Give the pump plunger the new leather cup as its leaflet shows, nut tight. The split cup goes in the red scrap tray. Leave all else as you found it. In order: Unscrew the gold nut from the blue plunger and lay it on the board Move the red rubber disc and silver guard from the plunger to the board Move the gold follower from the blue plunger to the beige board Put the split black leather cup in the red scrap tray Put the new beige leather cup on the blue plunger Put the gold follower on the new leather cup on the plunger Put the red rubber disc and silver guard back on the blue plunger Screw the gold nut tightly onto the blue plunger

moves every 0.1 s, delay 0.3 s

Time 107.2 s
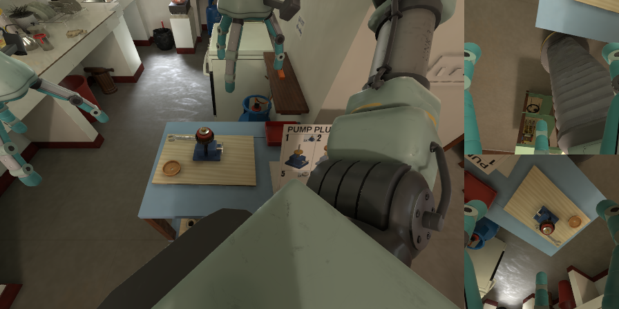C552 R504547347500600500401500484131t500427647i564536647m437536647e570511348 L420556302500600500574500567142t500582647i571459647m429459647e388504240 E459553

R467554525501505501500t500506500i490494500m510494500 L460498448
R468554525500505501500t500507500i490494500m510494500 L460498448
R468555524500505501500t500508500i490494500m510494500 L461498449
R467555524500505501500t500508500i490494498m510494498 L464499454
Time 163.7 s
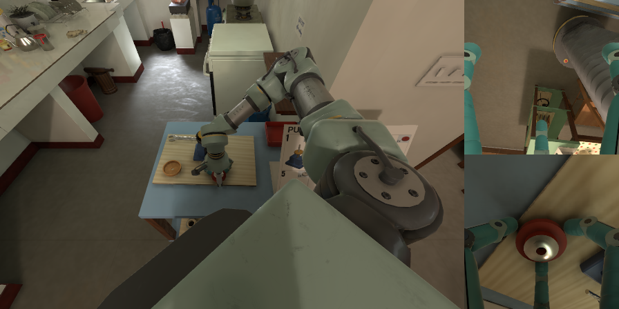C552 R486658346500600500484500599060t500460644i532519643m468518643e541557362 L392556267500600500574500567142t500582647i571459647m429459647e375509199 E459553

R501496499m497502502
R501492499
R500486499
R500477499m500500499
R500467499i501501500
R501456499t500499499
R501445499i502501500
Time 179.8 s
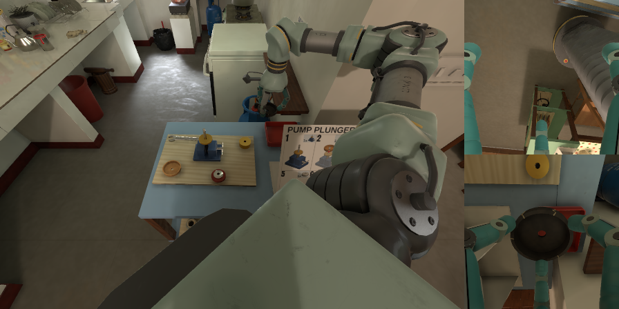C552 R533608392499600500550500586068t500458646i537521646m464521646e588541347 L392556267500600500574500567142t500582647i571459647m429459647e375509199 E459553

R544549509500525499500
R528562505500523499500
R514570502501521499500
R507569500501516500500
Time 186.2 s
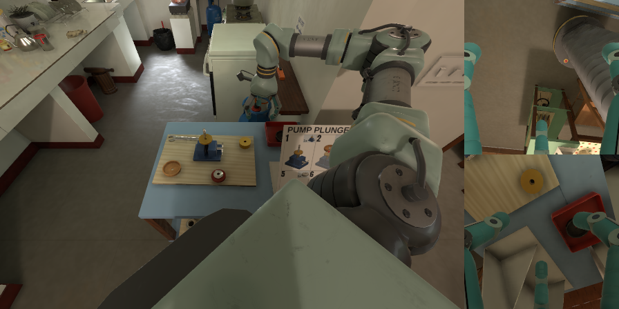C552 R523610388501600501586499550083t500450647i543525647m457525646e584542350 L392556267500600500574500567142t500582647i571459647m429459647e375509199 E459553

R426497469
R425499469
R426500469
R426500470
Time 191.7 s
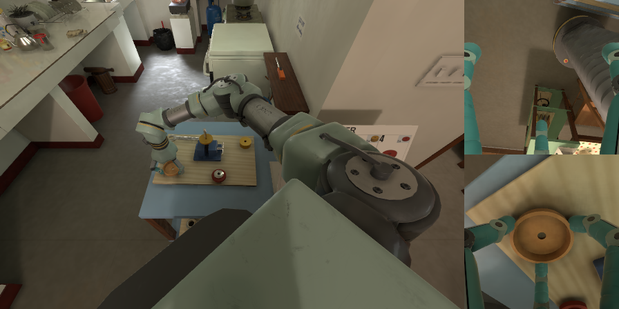C552 R437656354500600500586500550069t500458645i537522645m463521645e502568352 L392556267500600500574500567142t500582647i571459647m429459647e375508199 E459553

R501467500
R501451500
R501437500
R501427500
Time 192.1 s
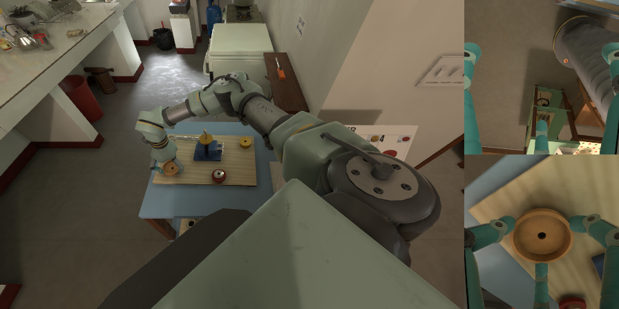C552 R438654354500600500586500550069t500458645i537521645m463521645e503567353 L392556267500600500574500567142t500582647i571459647m429459647e375509199 E459553

R502422499499493500500
R503420499499480500500
R513427504500466500500
R529440514500457500500
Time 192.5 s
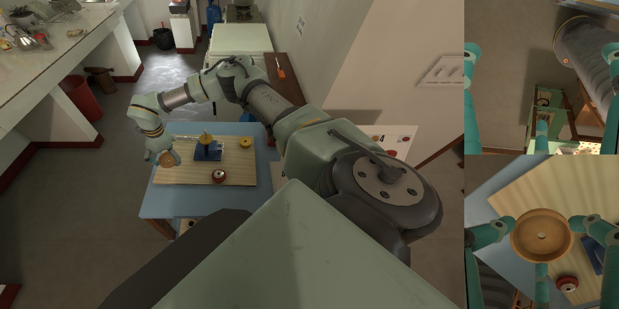C552 R437638354500600501586500550069t500458645i537521645m463521645e505557355 L392556267500600500574500567142t500582647i571459647m429459647e375508199 E459553

R547458525500452499500
R560475533500450499500
R567487537500449499500
R570494539499449500500
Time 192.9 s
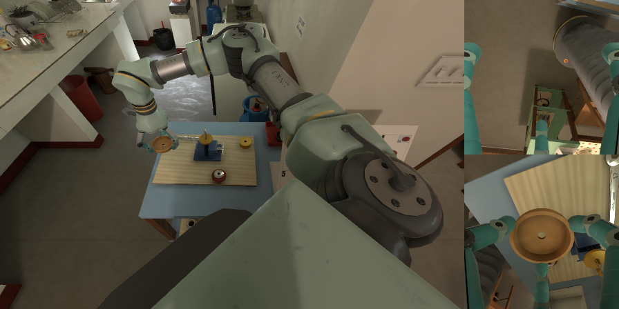C552 R440616355500600501571500571069t500458645i537521645m463521645e509541357 L392556267500600500574500567142t500582647i571459647m429459647e376509199 E459553

R566501537499452500500
R557511532499456500500
R542516524500466500500
R525516514
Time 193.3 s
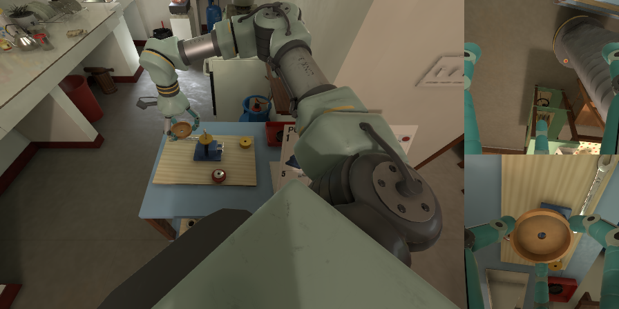C552 R455610364500600501533499594069t500458645i537521645m463521645e527535361 L392556267500600500574500567142t500582647i571459647m429459647e375509199 E459553

R512511507501489499500
hold
hold
hold
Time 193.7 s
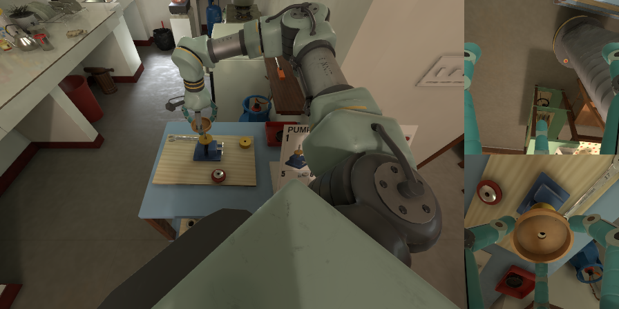C552 R472614375499600500487500599069t500458645i537521645m463521645e539536362 L392556267500600500574500567142t500582647i571459647m429459647e375509199 E459553

R501498499500500500500
hold
R501498499
R501499499
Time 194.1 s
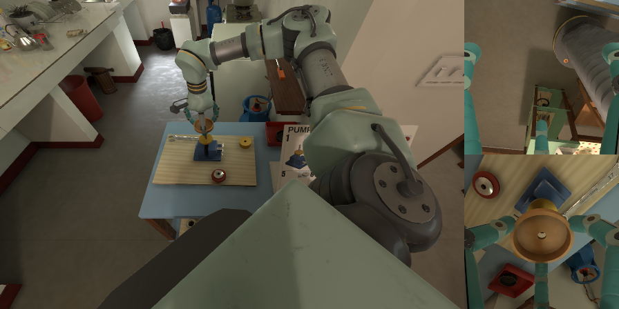C552 R473616376500600500484500599069t500458645i537521645m463521645e540537362 L392556267500600500574500567142t500582647i571459647m429459647e375509199 E459553

R500500499
R500502499
R500502499
R500503499
R500502499
R500503499
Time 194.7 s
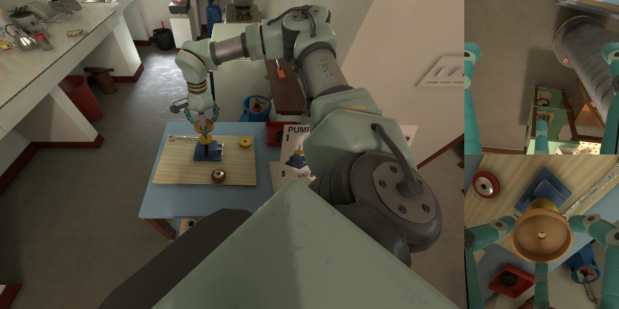C552 R473616376500600500484500599068t500458645i537521645m463521645e539537362 L392556267500600500574500567142t500582647i571459647m429459647e375509199 E459553

R500502499
R500502499i479486494m523489494
R500502499
R500503499
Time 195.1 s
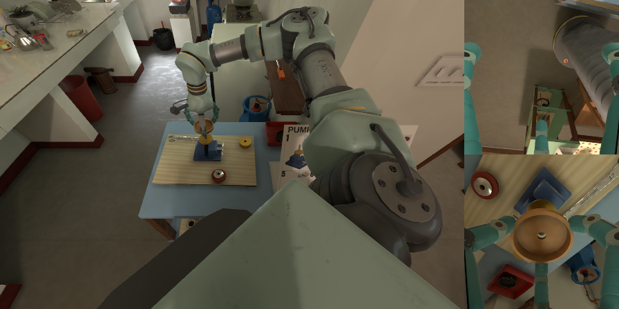C552 R472617376500600500484500599068t500458645i537521645m463521645e539537362 L392556267500600500574500567142t500582647i571459647m429459647e375509199 E459553

R500504499
R500505499
R500506499
R501506499
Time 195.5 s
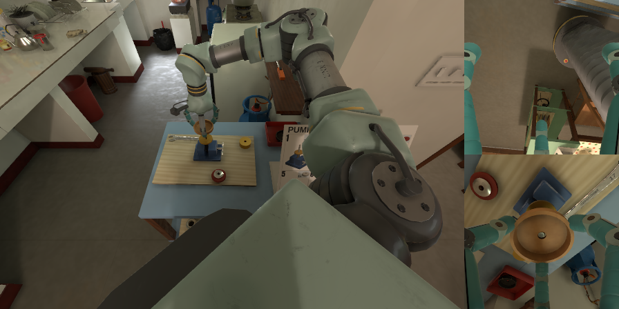C552 R472618376500600500484500599068t500458645i538521645m464521645e539538362 L392556267500600500574500567142t500582647i571459647m429459647e375509199 E459553

R501506499
R501506499
R501506499
R500507499i478488494m521488494
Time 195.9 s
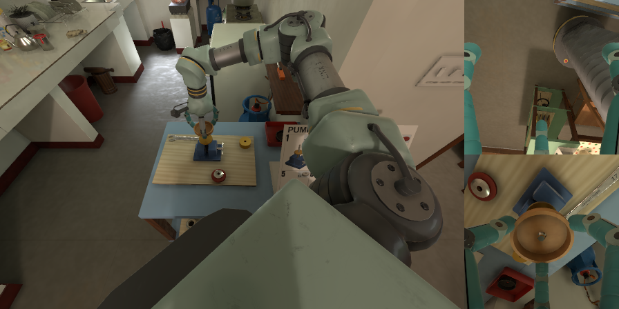C552 R472620376500600500484500599068t500458645i538521645m464521645e538539362 L392556267500600500574500567142t500582647i571459647m429459647e375509199 E459553

R500507499
R500507499
R500506499
R500506499
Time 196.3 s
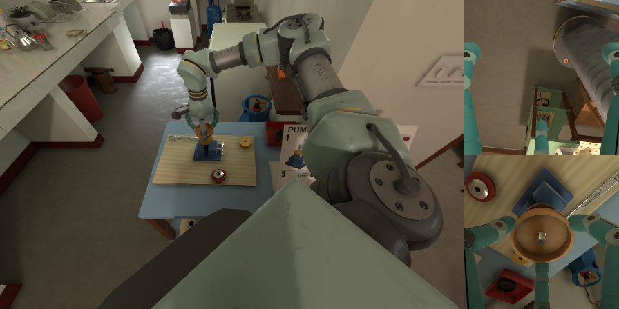C552 R472622376500600500484500599068t500458645i538521645m464521645e538541362 L392556267500600500574500567142t500582647i571459647m429459647e375509199 E459553

R501506499
R501506499
R500506499
R500506499
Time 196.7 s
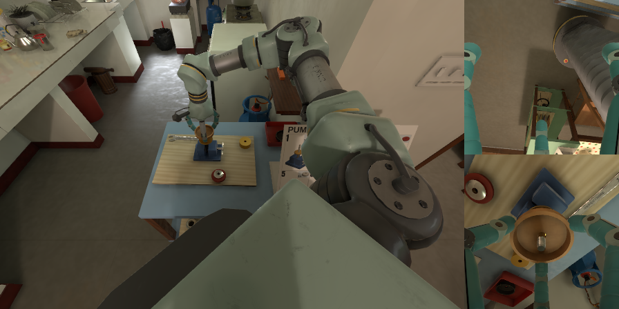C552 R472625376500600500484500599068t500458645i537521645m463521645e538542362 L392556267500600500574500567142t500582647i571459647m429459647e375509199 E459553

R500506498
R500506499
R500507499
R500507499
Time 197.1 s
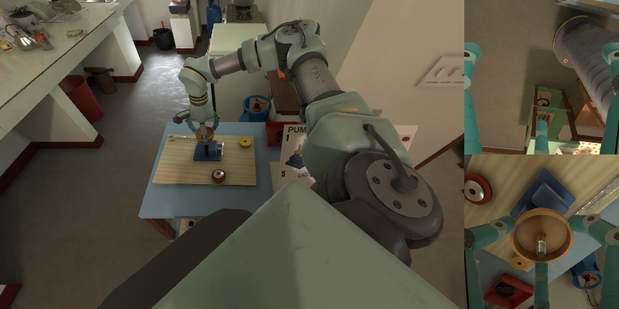C552 R472627376500600500484500599068t500458645i537521645m463521645e537543362 L392556267500600500574500567142t500582647i571459647m429459647e375509199 E459553

R500507499
R500505499
hold
hold
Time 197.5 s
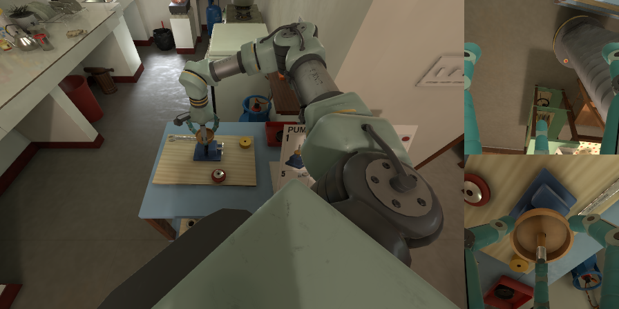C552 R472629376500600500484500599068t500458645i537521645m463521645e537545362 L392556267500600500574500567142t500582647i571459647m429459647e375509199 E459553

hold
hold
Rt500509499i489493498m512494498
Rt500499500i500500501m501500500
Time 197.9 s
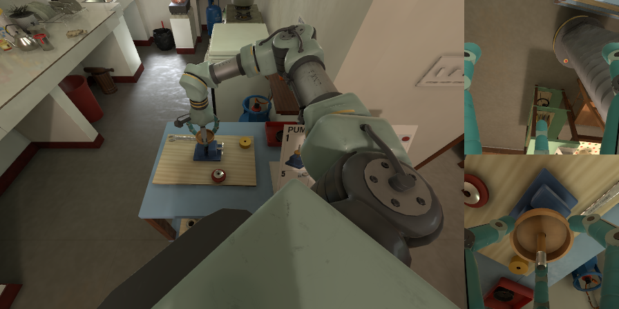C552 R472631376500600500484500599068t500458645i537521645m463521645e536545362 L392556267500600500574500567142t500582647i571459647m429459647e375509199 E459553

Rt500499501i501501501m499501501
Rt500498501i502501501m498501501
Rt500497501i503502500m497502501
Rt500494500i505503500m495503500
Rt500494500i505503500
Rt500496500
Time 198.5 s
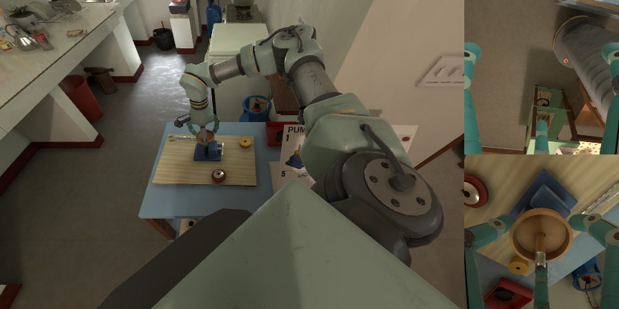C552 R472631376500600500484500599074t500455646i539522647m461522646e537545362 L392556267500600500574500567142t500582647i571459647m429459647e375509199 E459553

hold
Rm499501500
R501494499
R502485499
R502477499
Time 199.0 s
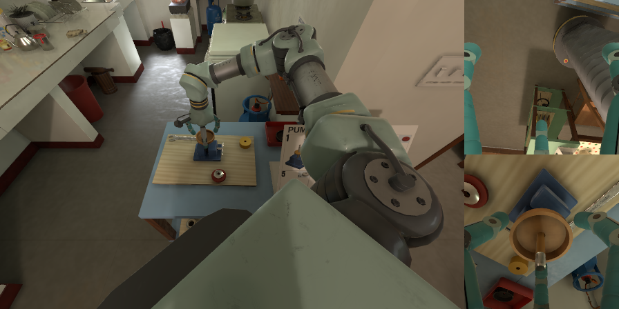C552 R472631376500600500484500599085t500449647i544525647m456525646e537545362 L392556267500600500574500567142t500582647i571459647m429459647e375509199 E459553

R501471499
R506466501
R516460504
R533463509
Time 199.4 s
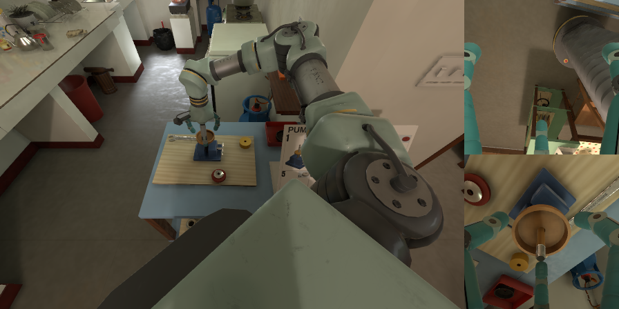C552 R472627376500600500484500599085t500449647i544525647m456525646e537544362 L392556267500600500574500567142t500582647i571459647m429459647e375509199 E459553

R551472514
R565484518
R573492520
R575499522
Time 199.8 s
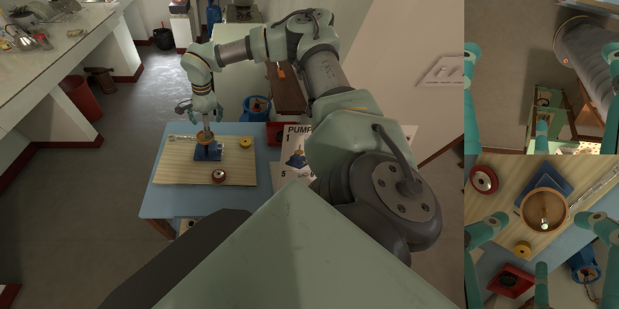C552 R476618377500600500484500599085t500449647i544525647m456525646e542538362 L392556267500600500574500567142t500582647i571459647m429459647e375509199 E459553

R574508522
R565522519
R551541514
R535557508
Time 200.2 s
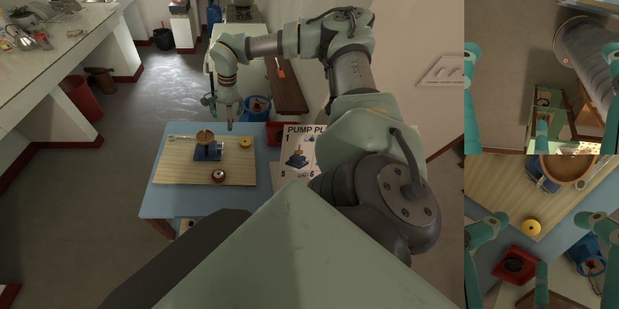C552 R498614384500600500484500599085t500449647i544525647m456525646e559537359 L392556267500600500574500567142t500582647i571459647m429459647e375509199 E459553

R519568504
R509569501
R502564500
R500549499
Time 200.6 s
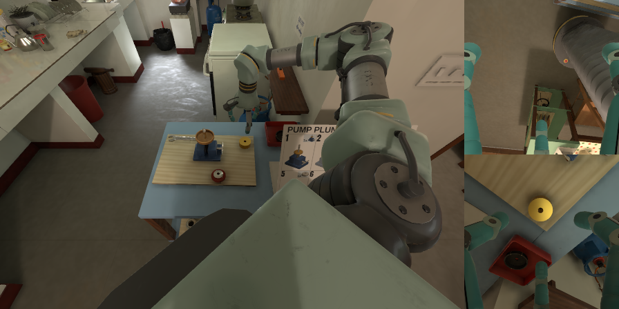C552 R513626389500600500484500599085t500449647i544525647m456525646e571542356 L392556267500600500574500567142t500582647i571459647m429459647e375509199 E459553

R500530499
hold
hold
hold
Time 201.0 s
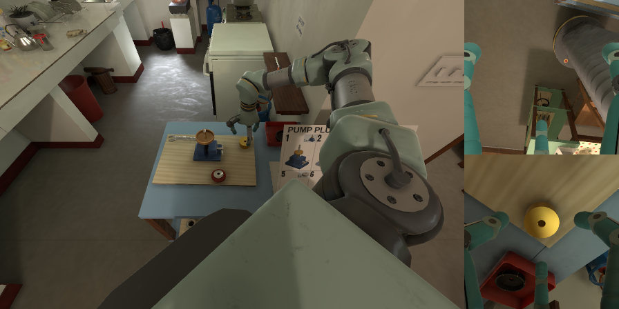C552 R514645390500600500484500599085t500449647i544525647m456525646e567551357 L392556267500600500574500567142t500582647i571459647m429459647e375509199 E459553

hold
hold
hold
hold
R499498498
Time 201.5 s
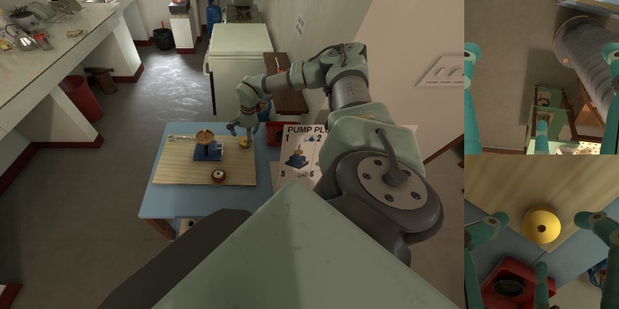C552 R514647390500600500484500599085t500449647i544525647m456525646e566553358 L392556267500600500574500567142t500582647i571459647m429459647e375509199 E459553

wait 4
R500506498t500505500i496498500m505498500
R501514498
R501522498t500505500i496498500m505497500
R500523498t500505498i496497499m504497499
R500519498t500505497i496497498m504497497
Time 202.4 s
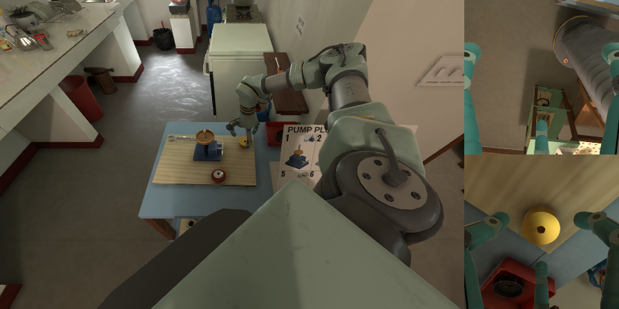C552 R514648390500600500484500599082t500451647i543525647m458525646e566553358 L392556267500600500574500567142t500582647i571459647m429459647e375509199 E459553

R500513498t500504497i496497497
Rt500504500i494497500m507496497
Rt500501500i499500500m501500500
Rt500500499i500500499m499500500
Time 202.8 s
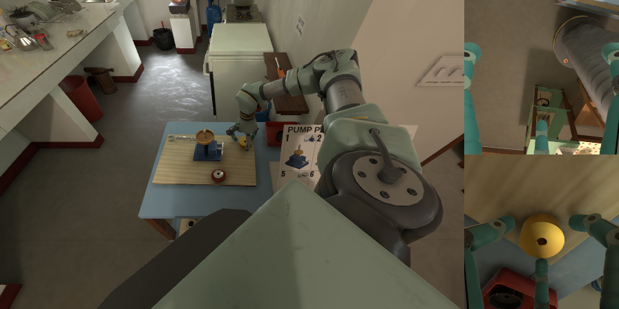C552 R514654389500600500484500599071t500457645i538522646m463521645e564556358 L392556267500600500574500567142t500582647i571459647m429459647e375509199 E459553

Rm498501500
hold
hold
R500498499t500502497i497498495m503499495
Rt500508493i490494489m510495489
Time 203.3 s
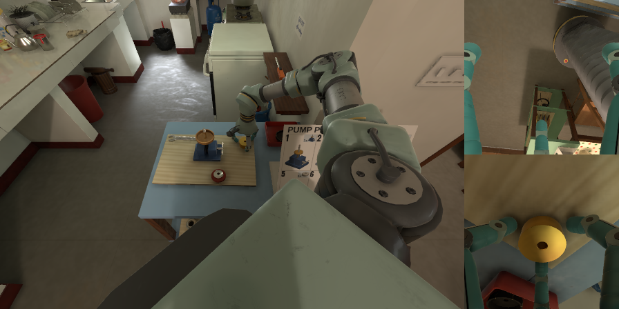C552 R514656389500600500484500599065t500459643i535520643m465520643e564557358 L392556267500600500574500567142t500582647i571459647m429459647e375509199 E459553

Rt500513490i490495490m510495490
Ri491495494m509495494
Rt500505497i501501500m499500500
Rt500501503i497498499m503497499
Rt500501504i493496497m507495497
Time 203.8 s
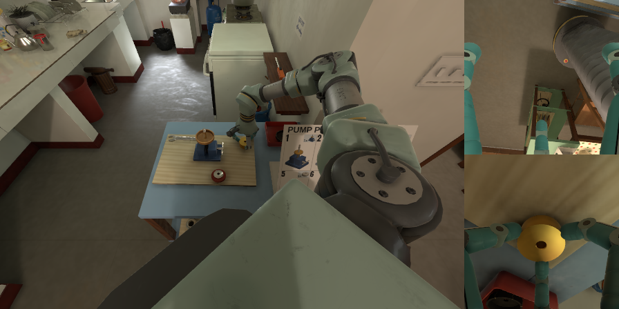C552 R514656389500600500484500599049t500467636i528516634m472517634e564557358 L392556267500600500574500567142t500582647i571459647m429459647e375509199 E459553

Rt500504502i489494495m511493495
Ri491495496
R500496498t500508494i490495493m512493493
R500492498
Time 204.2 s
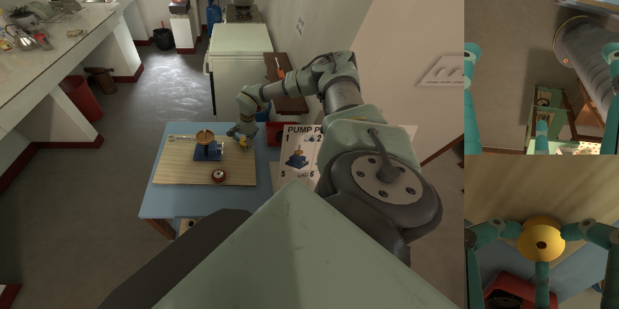C552 R514656390500600500484500599048t500467639i527515634m472516634e564557358 L392556267500600500574500567142t500582647i571459647m429459647e375509199 E459553

R500483498i490495494
R500472499m511494494
R500460499i491496496
R499447499e509473499
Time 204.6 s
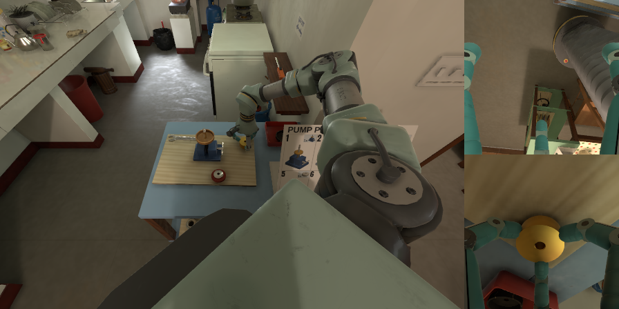C552 R514656389500600500484500599047t500467637i526514632m473515633e564557358 L392556267500600500574500567142t500582647i571459647m429459647e375509199 E459553

R499436498
R499428498
R499424498
R498425497
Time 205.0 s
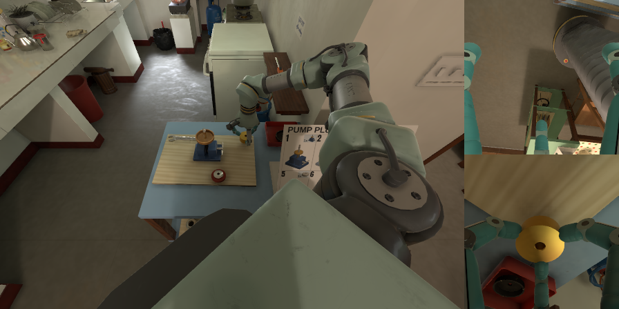C552 R514645389500600500484500599047t500466636i526514632m473515633e567552357 L392556267500600500574500567142t500582647i571459647m429459647e375509199 E459553

R488431494
R475440490
R458457485
R445474481
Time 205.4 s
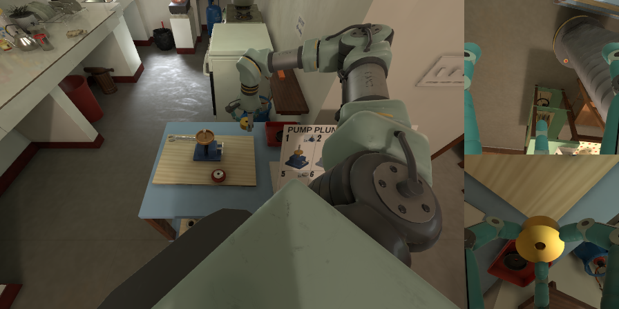C552 R513626389500600500484500599047t500466636i526514632m473515633e572543356 L392556267500600500574500567142t500582647i571459647m429459647e375509199 E459553

R436486479
R433494478
R431495477
R433498476t500509496i491497497m510494495
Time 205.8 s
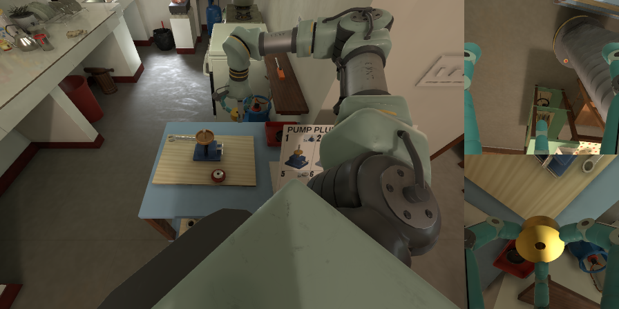C552 R502611386500600500484500599047t500466636i526514632m473515633e567537357 L392556267500600500574500567142t500582647i571459647m429459647e375509199 E459553

R441505478
R453512483
R470514489
R485511493
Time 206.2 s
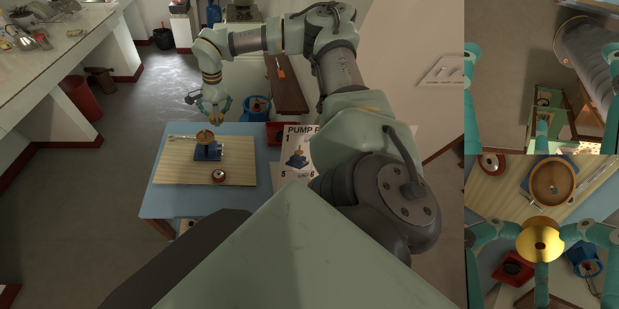C552 R482610379501600500484500599047t500467636i526514633m473515633e551535360 L392556267500600500574500567142t500582647i571459647m429459647e375509199 E459553

hold
hold
hold
R501498499
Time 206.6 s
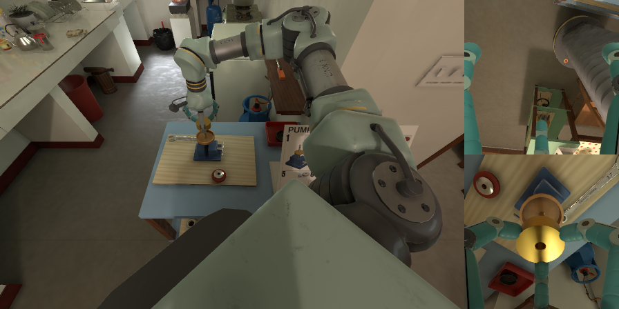C552 R473614376501600500484500599047t500467636i526515633m473515633e540537362 L392556267500600500574500567142t500582647i571459647m429459647e375509199 E459553

hold
hold
R500499499
R500500499
R500501499
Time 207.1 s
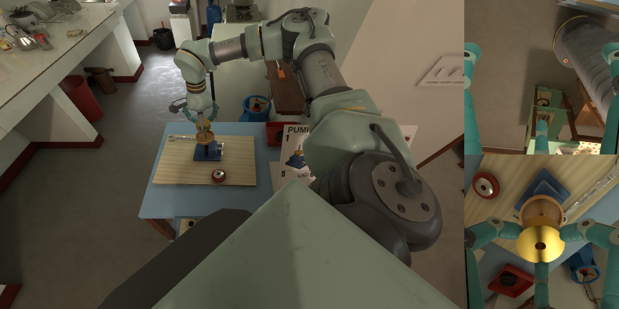C552 R472615376500600500484500599047t500467636i526515633m473516633e539538362 L392556267500600500574500567142t500582647i571459647m429459647e375509199 E459553

R500501499
R501501499
R501501499
R501501499i492496497m510493495
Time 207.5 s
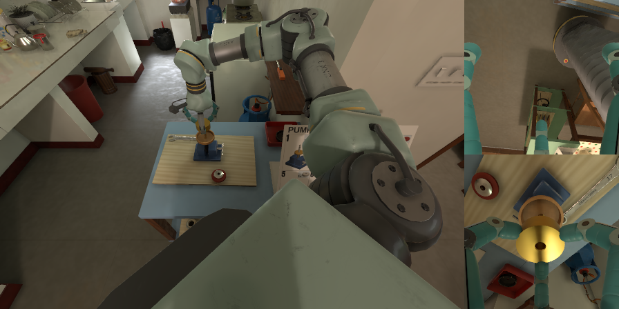C552 R472616376500600500484500599047t500467636i526515633m473516633e539538362 L392556267500600500574500567142t500582647i571459647m429459647e375509199 E459553

R501501499
R501501499
R501501498
R501502498
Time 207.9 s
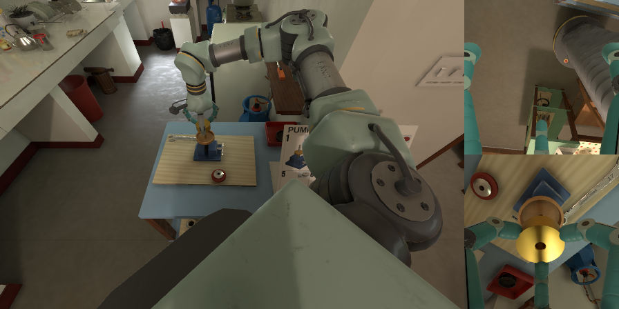C552 R472617376500600500484500599047t500467636i526515633m473515633e539539362 L392556267500600500574500567142t500582647i571459647m429459647e375509199 E459553

R500502498
R500502498
R500503499
R501504499
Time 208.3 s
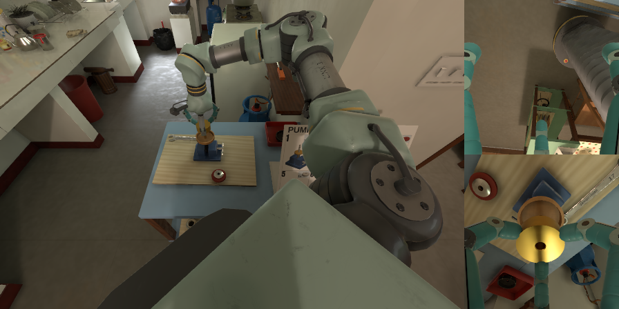C552 R472618376500600500484500599047t500467636i527515633m473515633e539539362 L392556267500600500574500567142t500582647i571459647m429459647e375509199 E459553

R501505499
R501505499
R501505499
R501505499
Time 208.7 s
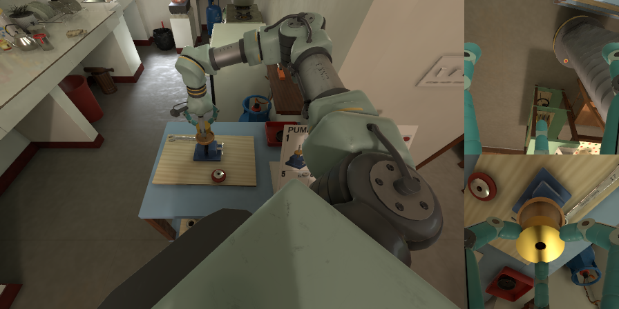C552 R472619376500600500484500599047t500467636i527515633m473515633e539540362 L392556267500600500574500567142t500582647i571459647m429459647e375509199 E459553

R501505498
R501506498
R500506498
R500506498
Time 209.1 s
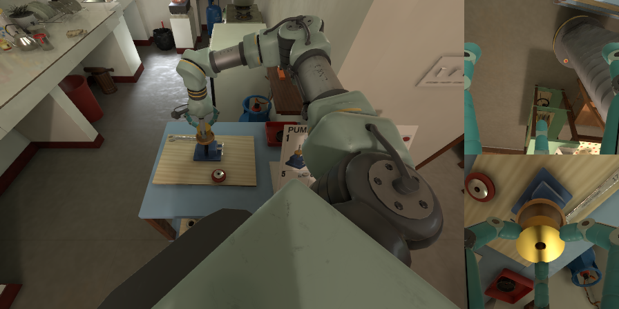C552 R472622376500600500484500599047t500467636i527515633m473515633e538541362 L392556267500600500574500567142t500582647i571459647m429459647e375509199 E459553

R500505499
R500505499
R500505499
R500505499
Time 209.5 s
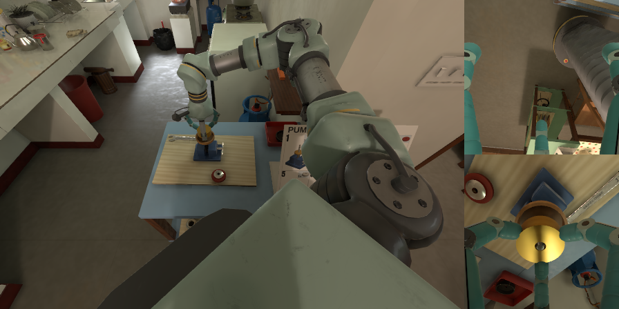C552 R472624376500600500484500599047t500467636i527515633m473515633e538543362 L392556267500600500574500567142t500582647i571459647m429459647e375509199 E459553

R501506498
R501506498
R501505498
R501505498
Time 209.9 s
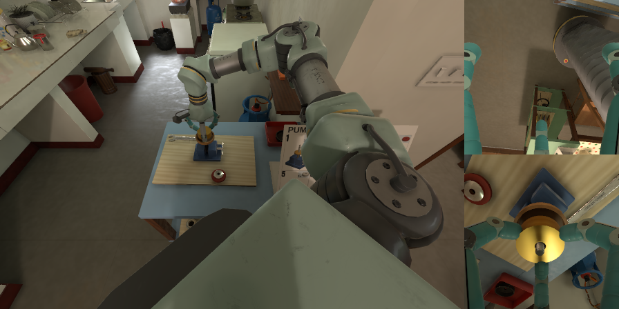C552 R472626376500600500484500599047t500467636i527515633m473515633e538544362 L392556267500600500574500567142t500582647i571459647m429459647e375509199 E459553

R501505498
R501504498
hold
hold
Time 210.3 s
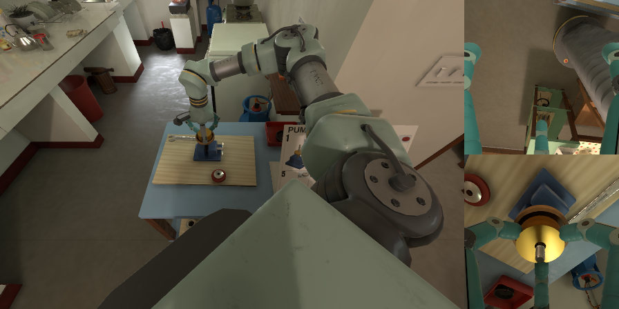C552 R472629376500600500484500599047t500467636i527515633m473515633e537545362 L392556267500600500574500567142t500582647i571459647m429459647e375509199 E459553

hold
hold
Rt500507496i494497498m507494496
R500496499t500502499i498499499m503498499
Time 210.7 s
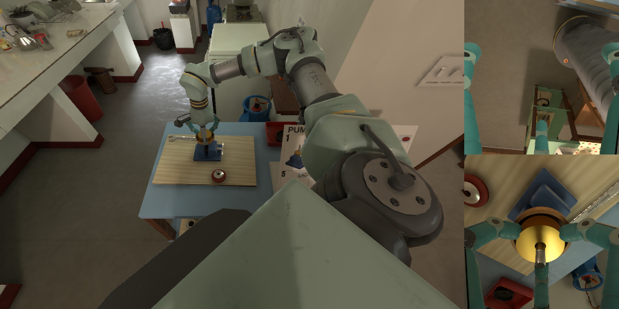C552 R472630376500600500484500599047t500467636i527515633m473515633e537546362 L392556267500600500574500567142t500582647i571459647m429459647e375509199 E459553

R500495499t500499501i501500500m499500500
R500493499t500498503i502501500m498501500
R501490499t500496505i503502502m497501502
R501487499t500495505i504502503m497502503
R501481499t500492507i508505510m492505510
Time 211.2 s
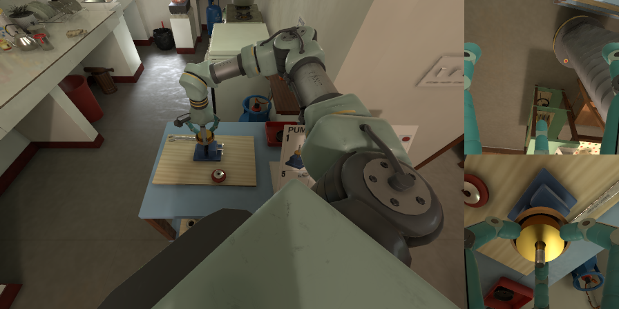C552 R472630376500600500484500599049t500465637i527515633m472516634e537546362 L392556267500600500574500567142t500582647i571459647m429459647e375509199 E459553

R501473499t500496504i507505509
R504465492t500497502
R509460482t500500499
R516466466t500500499
